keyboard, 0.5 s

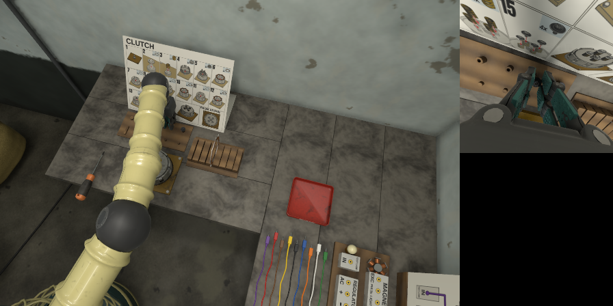R -245 1018 585, 0 100 -1, 97 0 -22, 15. Base. Camera 1071, 0 91 40, 100 0 0

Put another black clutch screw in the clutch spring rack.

> a1 f10 x15
